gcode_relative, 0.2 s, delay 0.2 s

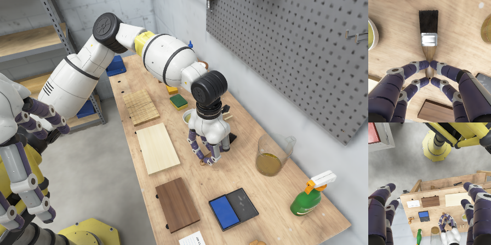R 449 129 390, 0 0 -100, -57 82 0, 202, tips 29 -117 235, 29 116 235, -29 116 235, -29 -116 235. L 723 521 44, 0 0 -100, 91 -42 0, 0, tips 30 13 234, 29 -13 234, -29 -13 233, -29 16 233. Camera 871 7 788, -30 63 -72, 93 36 -7

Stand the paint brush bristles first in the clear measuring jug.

T2 G91 G1 X0.0 Y0.0 Z-4.0 A0.0 B0.0 C0.0 S0.0
T2 M100 (index) 0.0 1.8 0.3
T2 M100 (middle) 0.0 2.0 0.0
T2 M100 (ring) 0.0 -2.0 0.0
